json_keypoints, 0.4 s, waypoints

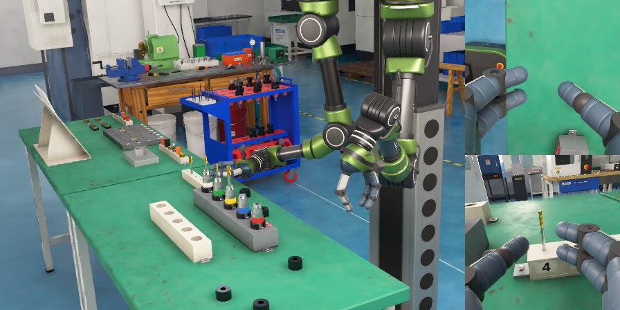R 435 -377 63, 100 -9 0, -9 -100 0, 24, tips 0 -21 146, 12 20 147, -12 20 147. L 422 440 203, 0 0 -100, 100 0 0, 28, tips 0 23 146, 12 -22 147, -12 -22 147. Base. Camera 1300 1588 781, -41 -86 -29, -89 45 -6
{"right": {"points": [315.5, -366.1, 63.1, 437.0, -355.1, 63.3, 432.9, -399.0, 63.3], "thumb": [0.0, -21.1, 145.8], "index": [11.5, 20.2, 146.5], "middle": [-11.5, 20.0, 146.6]}, "left": {"points": [421.8, 440.0, 323.1, 446.1, 440.0, 203.2, 398.1, 440.1, 203.1], "thumb": [0.0, 23.2, 145.8], "index": [11.5, -21.9, 146.6], "middle": [-11.5, -22.0, 146.6]}, "base": [0.0, 0.0, 0.000]}

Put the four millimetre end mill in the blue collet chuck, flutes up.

{"right": {"points": [352.9, -369.3, 63.3, 474.1, -361.9, 63.6, 470.7, -398.7, 63.5], "thumb": [0.0, -17.9, 145.8], "index": [11.5, 16.8, 146.6], "middle": [-11.5, 17.0, 146.1]}, "left": {"points": [421.9, 439.9, 323.1, 446.5, 439.9, 203.2, 398.0, 440.0, 203.1], "thumb": [0.0, 23.6, 145.7], "index": [11.5, -22.3, 146.6], "middle": [-11.5, -22.8, 146.6]}}
